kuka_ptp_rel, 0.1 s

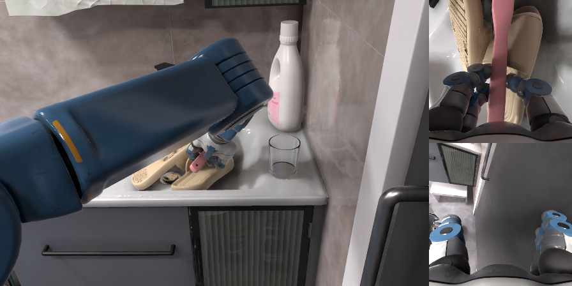R joints -15 1 -10 144 77 27 -67, 359 -36 1164, 39 72 -58, 91 -20 37, 115, tips 0 -72 116, 15 70 117, -15 70 117. L joints 44 72 -60 58 21 30 97, 177 805 849, -35 47 -81, 85 -20 -48, 11, tips 0 16 115, 18 -19 116, -15 -15 115. Torso joints 255. Camera 252 -13 1360, -5 86 -50, 100 4 -4

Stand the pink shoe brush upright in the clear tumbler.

L: PTP_REL {A1 -0.40, A2 -0.75, A3 -0.03, A4 0.81, A5 -0.13, A6 -0.05, A7 -0.36}
L: GRIP(0.0)
